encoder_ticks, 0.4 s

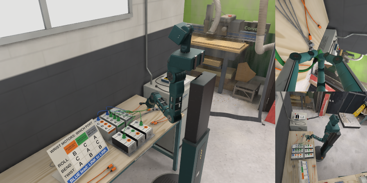R joints 21 -8 117 5 -81 48, 443 -196 195, 55 -66 -51, -7 -65 76, 9, tips 0 -20 152, 0 0 149, -17 10 152. Torso joints 839. Base. Camera -559 1183 1252, 56 -67 -48, -78 -63 -2
2289,1960,3383,2104,1123,2594,9,0,-20,152,0,0,149,-17,10,152,839,0,0,2048

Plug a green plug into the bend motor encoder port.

2253,1941,3459,2065,1039,2464,0,0,-4,145,-13,-8,139,4,-2,141,839,0,0,2048
